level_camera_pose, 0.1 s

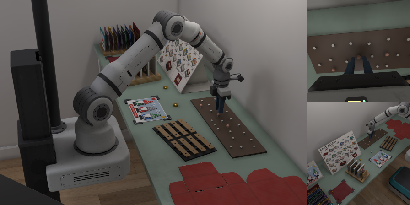R 296 984 1720, 1 100 1, 27 1 -96, 23. Base. Camera 1035, 0 48 87, 100 0 0
R574746680501600501527501404023 B500500500

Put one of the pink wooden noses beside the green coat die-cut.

R574749680
